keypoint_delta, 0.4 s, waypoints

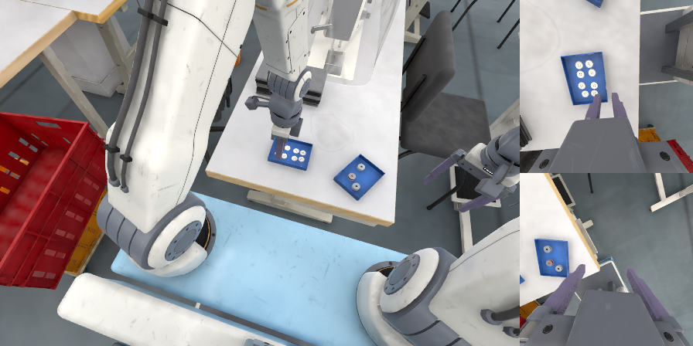R 420 510 221, 0 100 0, 66 0 -75, 80. L 56 571 374, 0 100 0, -31 0 -95, 20. Camera 642, 0 88 47, 100 0 0

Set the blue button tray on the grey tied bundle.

R500500500497500503503500497 L502551499499501499499501499
